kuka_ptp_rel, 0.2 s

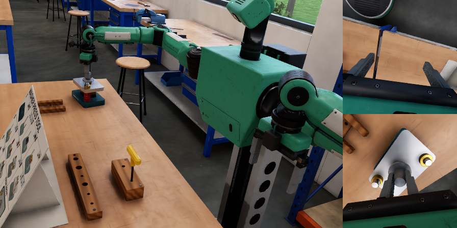R joints 74 98 -74 91 -88 90 30, 407 -714 1018, 0 0 -100, -59 -81 0, 24. L joints 124 90 -90 132 -66 114 -133, 333 416 1172, 0 0 -100, 0 100 0, 110. Torso joints 650. Base. Camera 893 802 1592, -50 -75 -43, -85 51 11

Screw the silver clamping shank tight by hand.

R: PTP_REL {A1 -1.20, A2 0.01, A3 1.02, A4 0.09, A5 0.16, A6 -0.17, A7 22.22}
R: GRIP(0.1)
